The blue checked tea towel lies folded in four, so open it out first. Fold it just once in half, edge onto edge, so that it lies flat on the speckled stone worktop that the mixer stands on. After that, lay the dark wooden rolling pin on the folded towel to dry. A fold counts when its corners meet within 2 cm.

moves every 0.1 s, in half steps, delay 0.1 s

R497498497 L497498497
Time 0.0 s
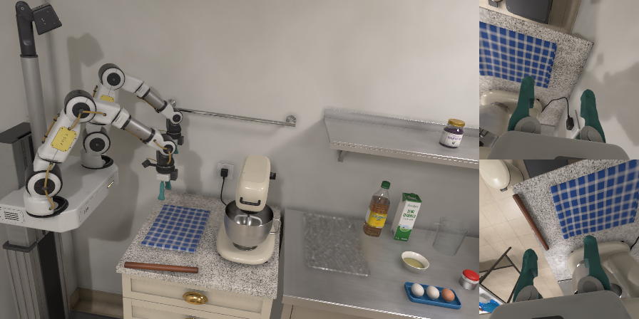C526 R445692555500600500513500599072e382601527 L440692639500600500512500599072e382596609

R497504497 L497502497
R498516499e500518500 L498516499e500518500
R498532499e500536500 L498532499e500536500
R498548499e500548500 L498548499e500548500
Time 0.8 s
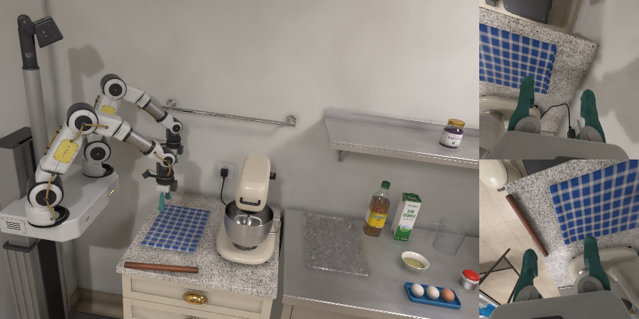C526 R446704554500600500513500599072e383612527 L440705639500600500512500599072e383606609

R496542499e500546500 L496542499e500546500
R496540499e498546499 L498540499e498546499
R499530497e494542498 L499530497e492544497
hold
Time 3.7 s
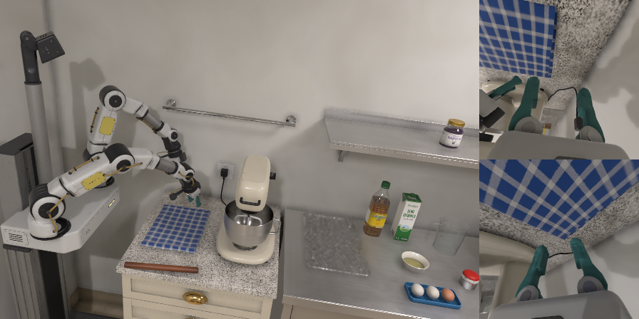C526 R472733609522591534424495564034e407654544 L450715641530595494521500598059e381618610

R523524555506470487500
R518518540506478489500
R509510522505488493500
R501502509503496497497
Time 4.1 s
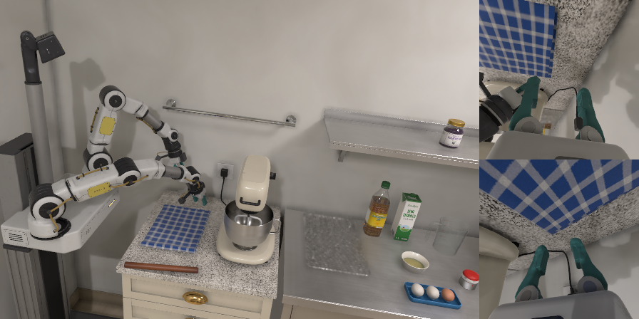C526 R477738621522588541412499548034e410669548 L450715641530595494521500598059e381618610

hold
R496498499
hold
hold
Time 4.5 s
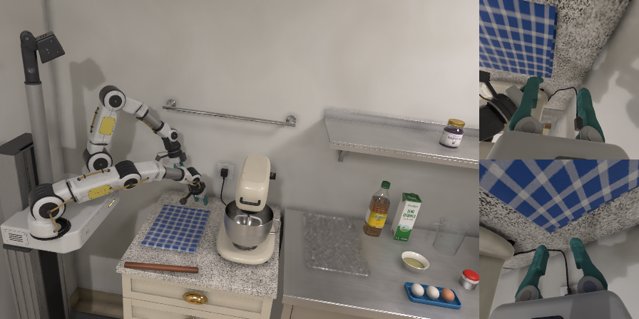C526 R478739622522588543411500546032e410671549 L450715641530595493521500598059e381618610

hold
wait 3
R495496496 L495496496
hold
R495494496
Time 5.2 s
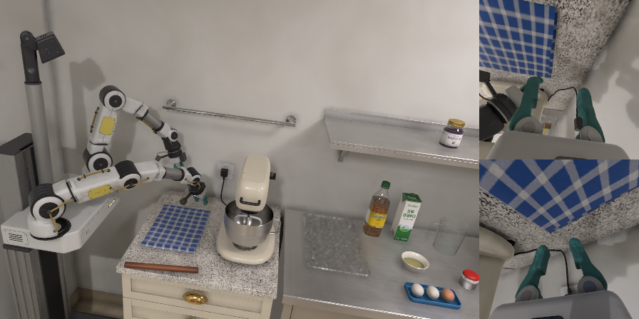C526 R478739622522588543411500546031e410671548 L450715641530595493521500598059e381618610

R497496497
hold
hold
R504514501501498498500
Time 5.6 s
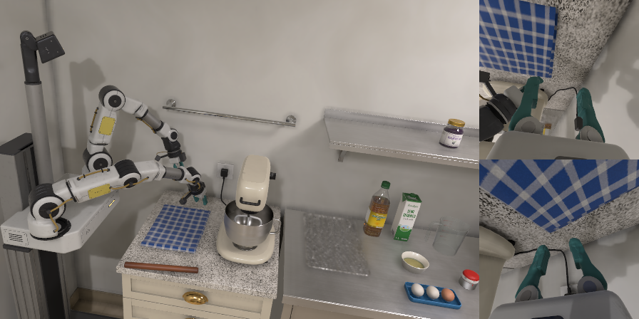C526 R477738622522588543411500546031e410670548 L450715640530595493521500598059e380618610

R511534506503496499500
R514558507503494499500
R513568506503494499500
R508558503
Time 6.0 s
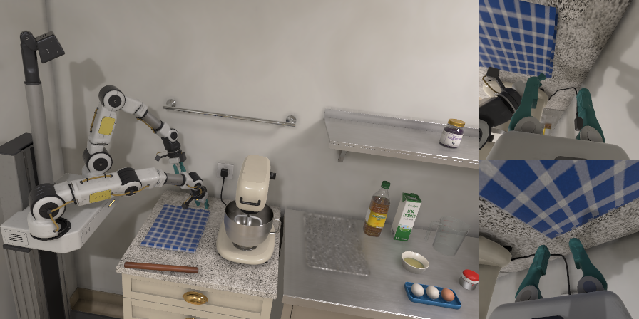C526 R480746623521587544410500544031e410679550 L450715640530595493521500598059e380618610

R501536498
R498520495
R495512496
hold
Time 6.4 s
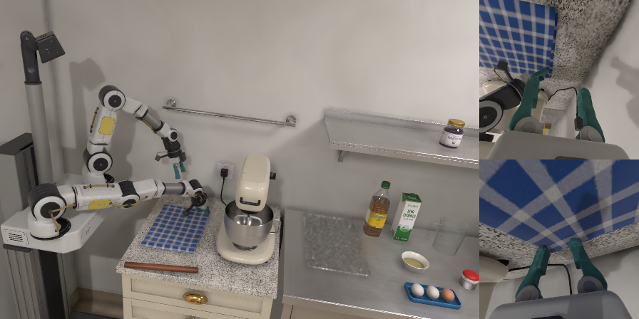C526 R481753623521587545410500543031e408695553 L450715640530595493521500598059e380618610

R497504497
R497504497500500500500
hold
hold
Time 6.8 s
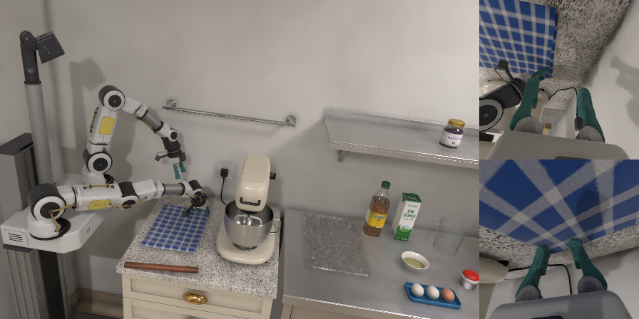C526 R481754623522586546410500543031e407696553 L450715640530595493521500598059e381618610

hold
R497502497500500500490
R494500498500500500490e505492498
R494500500500500500490e508482496
R489500502500500500490e510472497
R489500501500500500490e508472496 Le498504499
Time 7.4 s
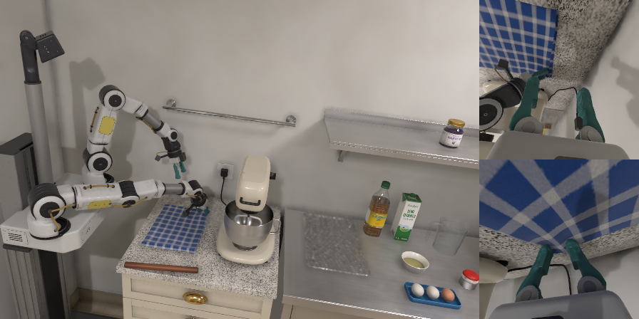C526 R480754624522586546410500543019e408694552 L450715640530595493521500598059e381618610

R485500501499500502491
R487500500500500500494
R485498501500500500495
R487498500
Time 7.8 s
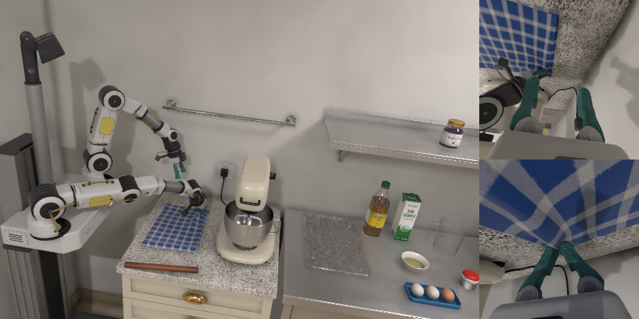C526 R479754624522586545410500543003e409688552 L450715640530595493521500598059e380618610

R487498502
hold
hold
hold
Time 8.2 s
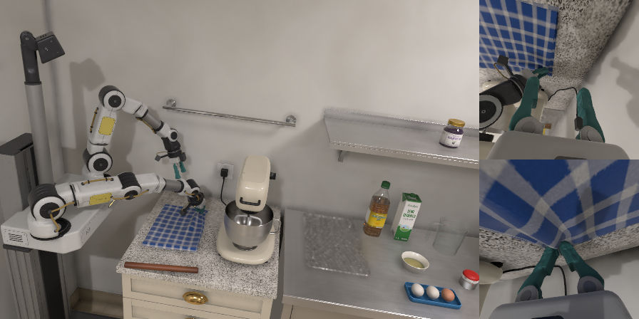C526 R477754625522586545410500543002e410685551 L450715640530595493521500598059e380618610

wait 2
R489478496500506500500 L497498497500502500500
R479454493500512500500 L497498497500506500497
R468428483500522500500 L497496497500508500500
R458420469497530501500 L497496497501510498496
R449424451497536503500 L500498494501508498500
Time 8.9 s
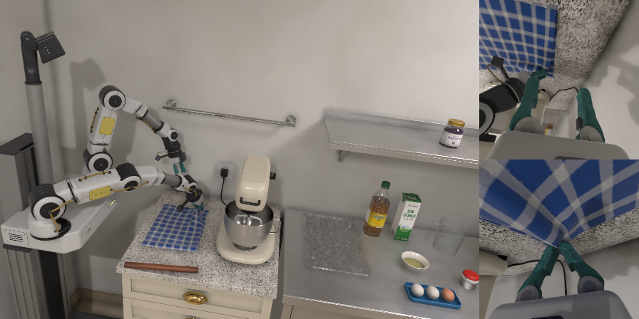C526 R474747624525586544413500550002e409671550 L450715640530595492524500597059e380618610

R447434433496538505500 L503498491500508500500
R448448418496538505500 L507498486500506500500
R448456410494536504500 L510498482500506500496
R449464404494536504500 L512498479500504500500
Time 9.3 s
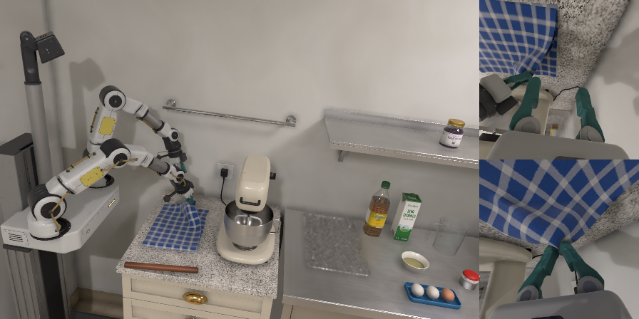C526 R464734612533587536428499569002e400647547 L451715639530595491529500596055e381618611

R449470402494536506500 L512498479500506500500
R452480405495538507500 L515498475501506498500
R454486408495540507500 L518498472501506498495
R454490408495542507500 L523500465502508501500
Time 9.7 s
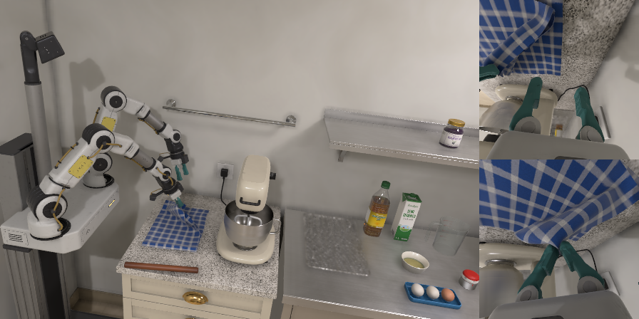C526 R455729594537589525446499584002e388633543 L453715635529595490533500594051e382619610

R453492410495542509500 L526502460501508503497
R455494410495542509500 L531504454499508502500
R457496409495540509500 L535506449500508500497
R462496407497540509500 L535508447500508500500
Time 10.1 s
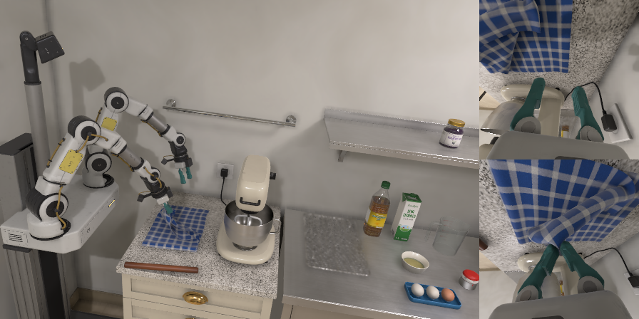C526 R446727577538592513471499596002e378626540 L459716628528595489538500593043e386620610

R469494407497542508500 L535508447502508501500
R476492405497542508500 L535512449500508500500
R482492405497542508500 L534516450500506500496
R486490404499542508500 L532524452500506500500
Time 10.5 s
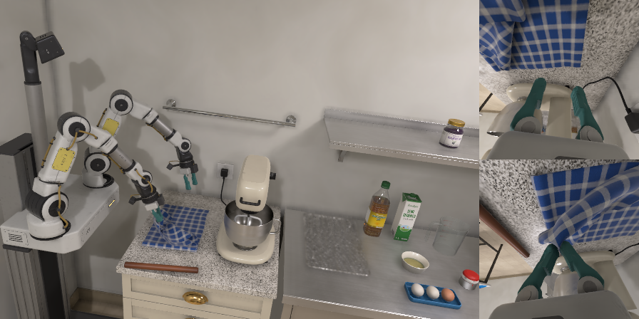C526 R440727559535594502498499600002e372622534 L466718618526596487543500590040e391622609

R486488404500540506500 L532530452502506501500
R486486404500540506500 L533536452502506501500
R486486406500540506500 L533540452500506500496
R488486418500536506500 L527538459500506500500
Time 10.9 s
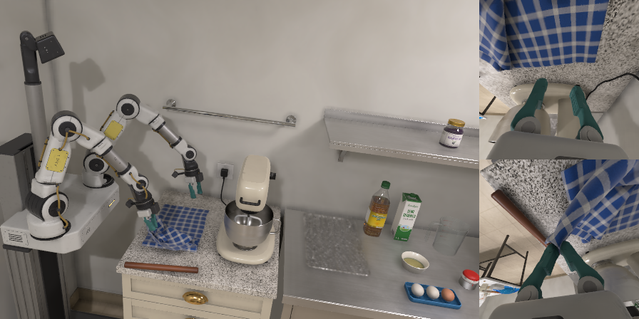C526 R437725541530595494524499597002e369619527 L473724609525596487546500589036e399625608

R490490437499528504500 L522530467
R495492465499516502500 L510514482501502498500
L503504492
hold
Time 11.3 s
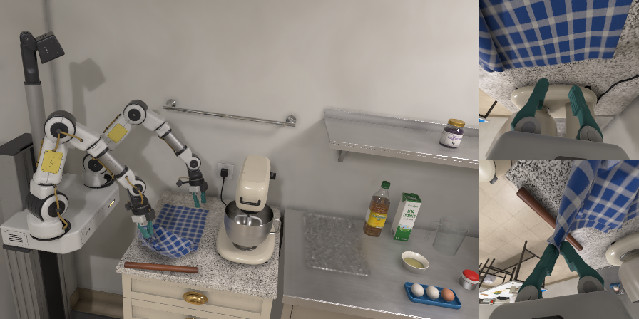C526 R435723529525596489542499591002e367618522 L478731602524596487549500587032e406629607

R498498499 L497498501
hold
hold
hold
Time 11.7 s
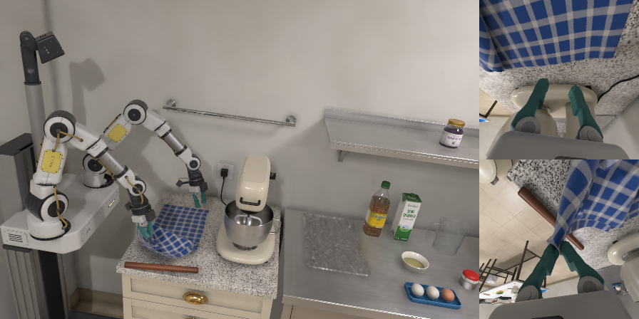C526 R435723528525596488543500590002e367618522 L478731602524596486549500587032e406629607

R500500500
L497498501
hold
hold
hold
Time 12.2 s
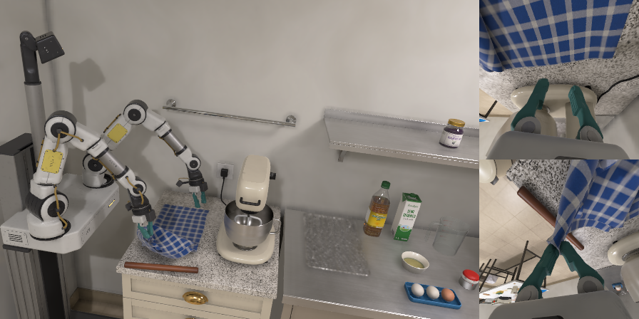C526 R436723528525596488543500590002e368618523 L478731603524596486549500587032e406629607

R490502511500496500500 L490488511500496500503
R482506528501490503500 L478476526501492498508
R472512545501486504500 L463462546501488498500
R467518552502482507500 L452458560499484497513
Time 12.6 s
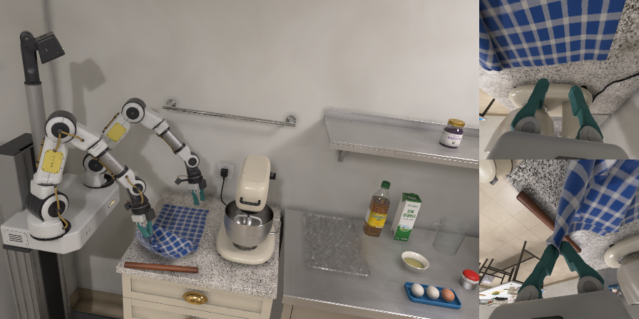C526 R434724532524596490539500592002e368618523 L476728606525596487546500589032e403628608

R464526555502478507500 L447458566498482499500
R467532554504478508500 L447462568498482499507
R471536547504478508500 L447468566500484500500
R476536540504480508500 L448476565500486500504
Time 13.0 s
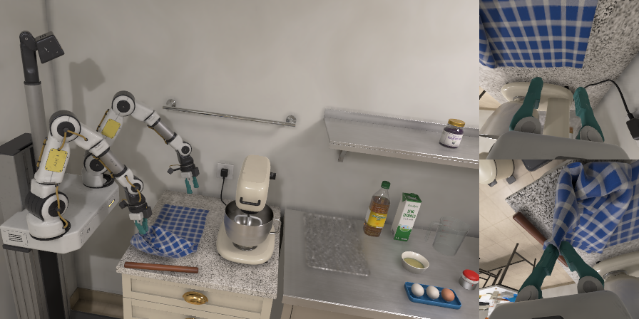C526 R428730543521598494526501597002e369619527 L466720619528595489535500594049e393622609

R477538536502480505500 L449480561500488500500
R476540532502480505500 L452482560500488500503
R478544528502480507500 L453484558500488500500
R481546525502482507500 L453488556500490500500
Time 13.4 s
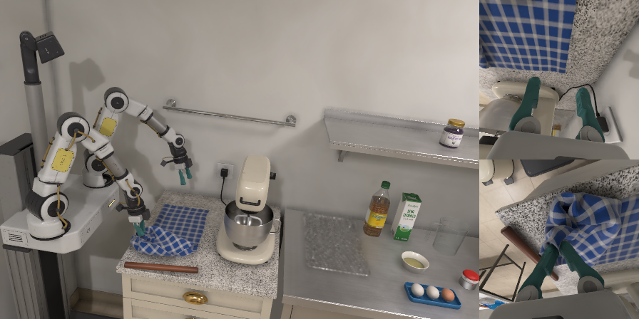C526 R424738550517598497513501599002e373622533 L457717631529595492527500596056e385619610

R485542520502484505500 L460492548501492498500
R489534513503488503530 L468496538500492500500
R494518506 L482496521
L492496506500498500500
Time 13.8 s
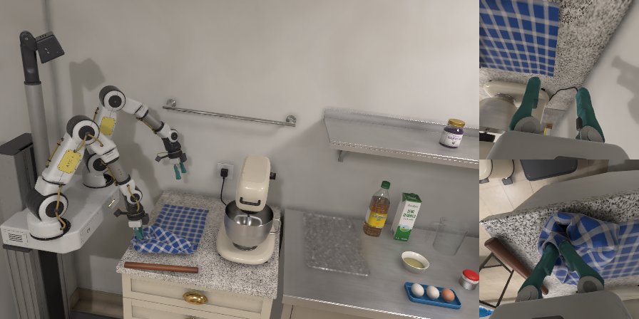C526 R422746554514599499503500600003e379626538 L450716640530595493521500598056e381618610

hold
hold
hold
hold
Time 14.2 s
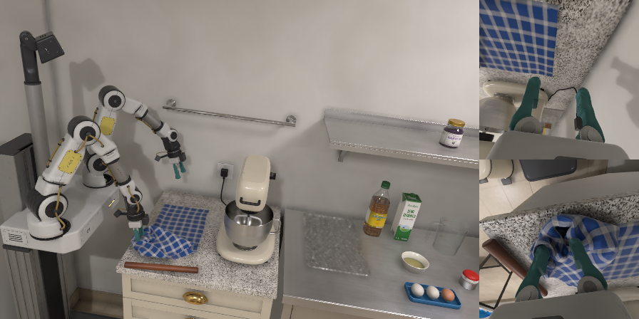C526 R422746554514599500503500600032e379626538 L450715641531595493521500598056e381618610

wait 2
R497494497
R499484497500498500500
R501466498499492497500
R506448500500486494500
